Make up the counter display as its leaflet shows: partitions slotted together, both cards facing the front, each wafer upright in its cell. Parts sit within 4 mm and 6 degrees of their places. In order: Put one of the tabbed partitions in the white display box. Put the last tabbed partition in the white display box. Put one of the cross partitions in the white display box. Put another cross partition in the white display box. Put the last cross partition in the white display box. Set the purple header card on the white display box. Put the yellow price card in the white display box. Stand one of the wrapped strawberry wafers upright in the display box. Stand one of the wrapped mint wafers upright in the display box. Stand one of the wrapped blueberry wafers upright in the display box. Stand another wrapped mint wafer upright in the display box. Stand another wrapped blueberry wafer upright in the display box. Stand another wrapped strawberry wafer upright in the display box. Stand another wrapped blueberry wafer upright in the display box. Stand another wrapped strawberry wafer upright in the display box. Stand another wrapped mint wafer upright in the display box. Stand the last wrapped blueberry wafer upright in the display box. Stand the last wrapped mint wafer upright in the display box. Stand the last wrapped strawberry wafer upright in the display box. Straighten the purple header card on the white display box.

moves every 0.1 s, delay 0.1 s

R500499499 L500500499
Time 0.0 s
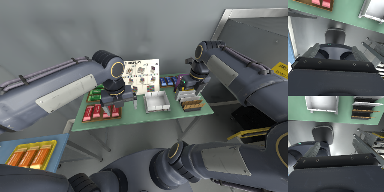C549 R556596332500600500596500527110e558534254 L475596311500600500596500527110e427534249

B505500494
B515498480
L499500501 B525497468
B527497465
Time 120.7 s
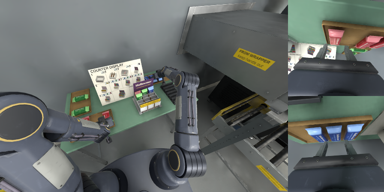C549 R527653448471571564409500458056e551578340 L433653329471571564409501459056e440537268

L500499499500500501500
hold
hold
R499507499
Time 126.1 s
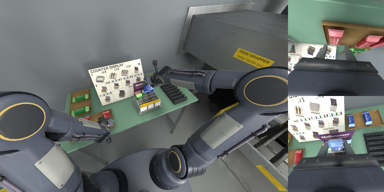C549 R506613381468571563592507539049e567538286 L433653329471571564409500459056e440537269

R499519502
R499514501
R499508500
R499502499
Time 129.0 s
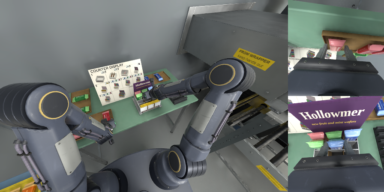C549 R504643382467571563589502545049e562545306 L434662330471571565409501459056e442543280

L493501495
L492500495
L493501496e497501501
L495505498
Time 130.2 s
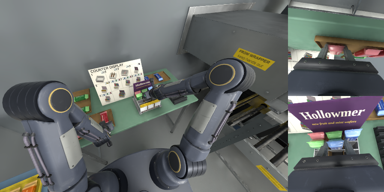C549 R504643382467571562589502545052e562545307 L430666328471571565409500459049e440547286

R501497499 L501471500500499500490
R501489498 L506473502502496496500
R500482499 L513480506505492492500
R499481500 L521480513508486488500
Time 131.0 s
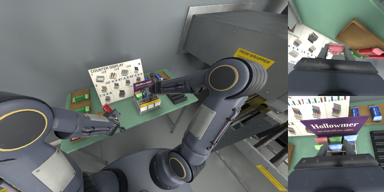C549 R504633382467571563589502545052e555539297 L445645338470567568433535435049e444537267

R502484499500500499500 L539469524514477477500
R509482500500501498500 L539469523514478477500
R518482502499502497500 L539469523514478478500
R533479505498504495500 L540467525514478477500
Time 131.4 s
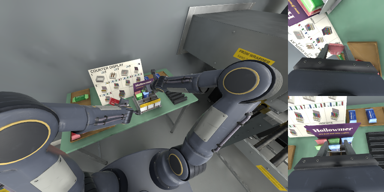C549 R506627382468571563590501544052e562539294 L460634347469564570469563429049e449536265

R545476507498505493500 L540468525513479477500
R551473507498504493500 L541468524513479477500
R554472508499503494500 L541468524513479477500
R554472508 L540470524512480476500
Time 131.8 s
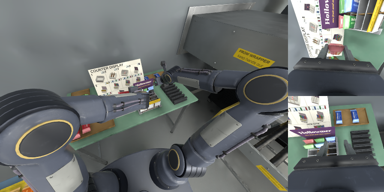C549 R528616386480576562592493538052e569539286 L480618360467561572524579444049e457538267

R552472508500500500500 L539473524512480476500
R551472508501498503500 L537477524511479476500
R550472508502496505500 L535482522510479476500
R544474507502495506500 L532488520509479476500
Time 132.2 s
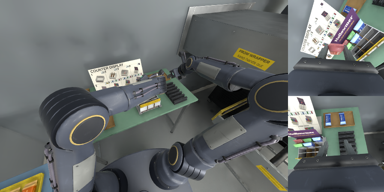C549 R551604390478575562592495539052e571538278 L498607371466562571567569472049e467543273

R536477505502495506500 L529492518509479476500
R525484504502496505500 L526497517508478476500
R516490502502497503500 L524502516508477475500
R507496500 L520505515507478477500
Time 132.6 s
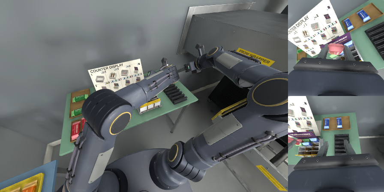C549 R565596392468571562590501544052e572538279 L509605378466565568590544502049e478551281

R501498499500500500500 L517505513507480479500
L513504509505484484500
L509503505504489489500
L505502503503493494500
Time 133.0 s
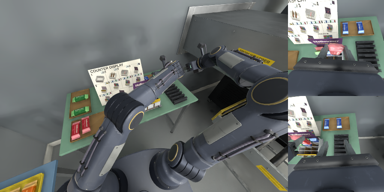C549 R567595392467571562589502545052e572539280 L518608385467570563593512535049e486561287

R499498498 L502501501501496496500
hold
hold
hold
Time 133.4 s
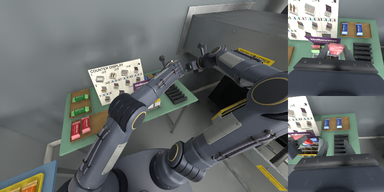C549 R567595392467571562589502545052e572538280 L519608385468571563591506540049e487564289

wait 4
R498499498
hold
hold
hold
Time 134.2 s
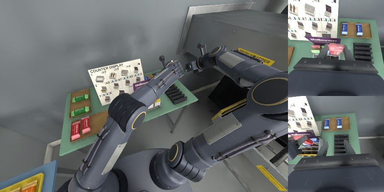C549 R566595392467571562589502545052e572538279 L519608385468571563591506540049e487564289

L499508500501499500500
L498518502
L497524504
L497524503
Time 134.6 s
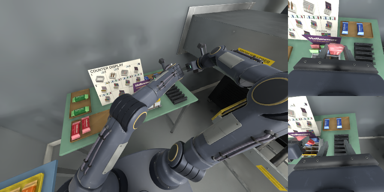C549 R566595392467571562589502545052e572538279 L519614387467570563591506541049e488565289

R499499499 L497525502
L498523501
L499521500
L499518499
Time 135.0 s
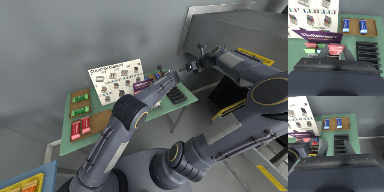C549 R566595392467571562589502545052e572538279 L518625388467570563591506541049e489567291

L499518499500500500500
L498518498
L498519498500499499500
L498517498501498498500
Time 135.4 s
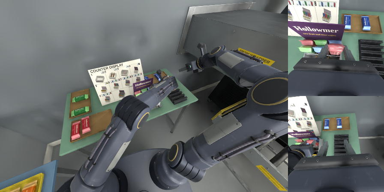C549 R566595392467571562589502545052e572538279 L518633388467570563591506541049e490570292

L498516498501497498500
L498515497501497498500
L498512498501498498500
L499508498501498499500
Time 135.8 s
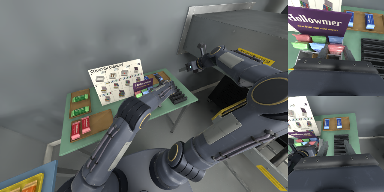C549 R566595392467571562589502545052e572538279 L517641388466571562589503545049e491572293

L499504498
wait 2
L499499499500500500510
L499499499500500500503
R497501500499503502506
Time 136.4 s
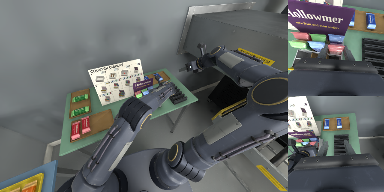C549 R566595392467571562589502545052e572538280 L517642388466571562589502546049e492573293

R493506504497507507500
R488511509493512512500 L500493499
R484516513490518517500 L500485499
R481518515488521520500 L499479498
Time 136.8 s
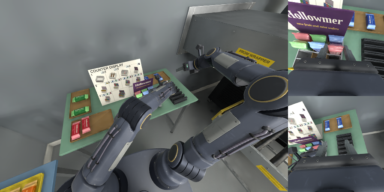C549 R563599396466571562593517532058e573539282 L517641388466571562589502546052e492573293

R480519515487522521500 L499476498
R480519515487523521500 L499476499
R480519515487523521500 L499477499
R481518515486523521500 L495481498
